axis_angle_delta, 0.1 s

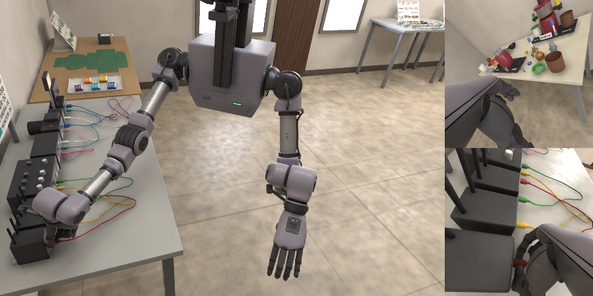R 635 -371 31, 45 -7 -89, -87 -25 -42, 0, tips 15 36 107, 22 56 109, 5 45 63, -12 43 56, -28 41 50. L 520 323 176, 0 0 -100, -100 0 0, 96, tips 15 12 123, 26 -106 124, 5 -106 125, -16 -106 122, -40 -102 103. Base. Camera 1084 301 897, -79 -23 -57, -32 95 6

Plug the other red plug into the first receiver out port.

right position: 0.4 -0.4 0.3; rotation: -0.38 -0.92 0.06 0.4; gripper: 0.0; thumb: 0.7 1.7 -0.9; index: -0.1 -1.7 -1.2; middle: 0.0 0.0 0.0; ring: 0.0 0.1 -0.1; little: 0.0 0.0 0.0
left position: 0.2 -0.1 0.1; rotation: -0.63 -0.72 0.29 0.1; thumb: 0.0 0.0 0.0; index: 0.0 0.0 0.0; middle: 0.0 0.0 0.0; little: 0.0 0.0 0.0
base: 0.0 0.0 0.0
